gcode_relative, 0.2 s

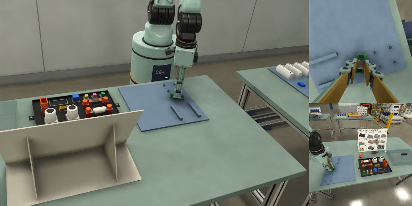R 583 -132 843, 0 0 -100, -88 47 0, 23. Base. Camera 1671 -790 1617, -74 37 -56, 38 92 10

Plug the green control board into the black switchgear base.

G91 G1 X-5.2 Y-30.8 Z15.3 A0.3 B0.4 C2.0 S0.0
